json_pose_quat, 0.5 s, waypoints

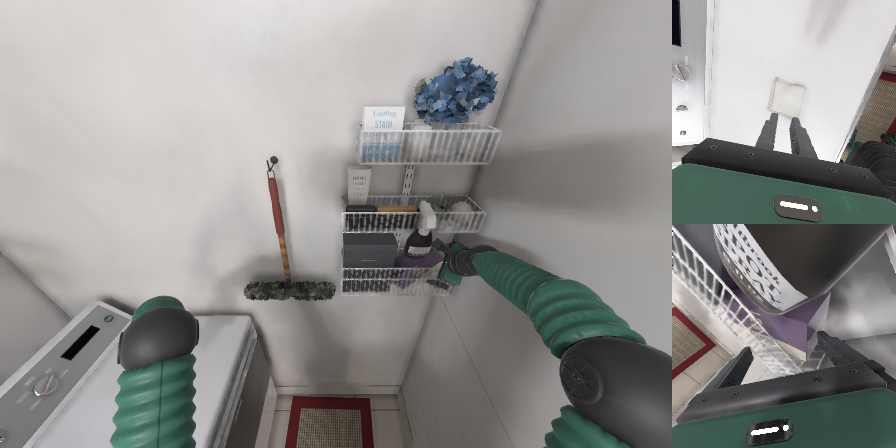R 677 -345 1333, 69 -4 -72, 64 -43 64, 110. L 460 543 1105, 0 35 -94, 1 -94 -35, 22. Base. Head 0 33. Camera 122 -2 1865, 84 0 -55, 0 -100 0
{"right": {"position": [0.677, -0.345, 1.333], "rotation": [0.214, 0.789, 0.489, 0.304], "gripper": 0.110}, "left": {"position": [0.460, 0.543, 1.105], "rotation": [0.177, -0.984, -0.003, -0.002], "gripper": 0.022}, "base": [0.000, 0.000, 0.000], "head": [-0.002, 0.576]}

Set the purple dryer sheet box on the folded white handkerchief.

{"right": {"position": [0.679, -0.333, 1.336], "rotation": [0.209, 0.766, 0.505, 0.340]}, "left": {"position": [0.460, 0.544, 1.105]}}
